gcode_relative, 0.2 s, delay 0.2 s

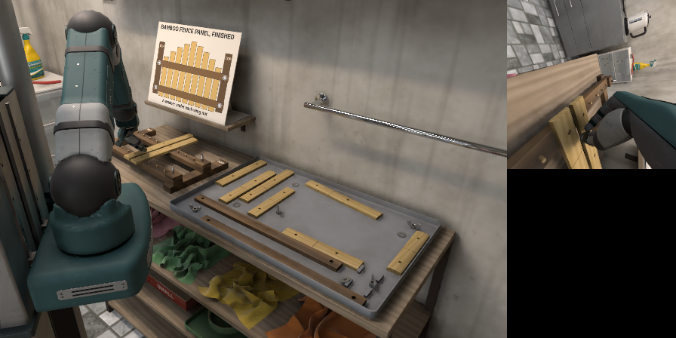R 122 660 75, 51 27 -82, -60 79 -12, 0, tips 15 38 124, 16 55 125, 6 44 74. Base. Camera 203 -667 650, 21 86 -46, 97 -23 0

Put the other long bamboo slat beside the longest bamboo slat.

G91 G1 X0.0 Y0.3 Z20.2 A0.0 B0.0 C0.0 S0.5
